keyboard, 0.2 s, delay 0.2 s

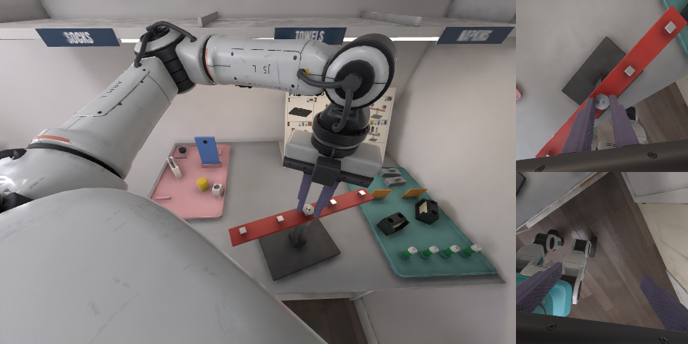R 337 252 -78, -11 99 -13, 80 0 -60, 128. L 109 315 205, 0 100 0, 93 0 -37, 24. Base. Head 38 45. Camera 1360, 0 71 71, 100 0 0

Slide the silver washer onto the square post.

L> f1 x4
